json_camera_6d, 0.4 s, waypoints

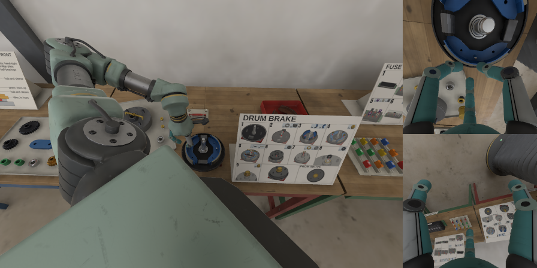R 523 247 90, 0 59 81, -67 -60 44, 142, tips 0 -82 147, 71 41 147, -71 41 147. L -68 28 676, 6 58 81, 55 66 -51, 30, tips 0 23 146, 20 -11 146, -20 -12 147. Base. Head 48 54. Camera 679, 0 -59 -81
{"right": {"position": [0.523, 0.247, 0.090], "rotation": [-0.743, 0.542, -0.392, -0.669, -0.602, 0.437], "gripper": 0.142, "thumb": [0.000, -0.082, 0.147], "index": [0.071, 0.041, 0.147], "middle": [-0.071, 0.041, 0.147]}, "left": {"position": [-0.068, 0.028, 0.676], "rotation": [0.834, -0.474, 0.281, 0.548, 0.663, -0.509], "gripper": 0.030, "thumb": [0.000, 0.023, 0.146], "index": [0.020, -0.011, 0.146], "middle": [-0.020, -0.012, 0.147]}, "base": [0.000, 0.000, 0.000], "head": [0.836, 0.942]}

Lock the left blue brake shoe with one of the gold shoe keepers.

{"right": {"position": [0.523, 0.247, 0.090], "rotation": [-0.743, 0.542, -0.391, -0.669, -0.602, 0.437], "gripper": 0.142, "thumb": [0.000, -0.082, 0.147], "index": [0.071, 0.041, 0.147], "middle": [-0.071, 0.041, 0.147]}, "left": {"position": [-0.139, -0.056, 0.710], "rotation": [0.749, -0.538, 0.387, 0.663, 0.604, -0.444], "gripper": 0.031, "thumb": [0.000, 0.023, 0.146], "index": [0.020, -0.011, 0.146], "middle": [-0.019, -0.012, 0.146]}, "base": [0.000, 0.000, -0.001], "head": [0.836, 0.942]}
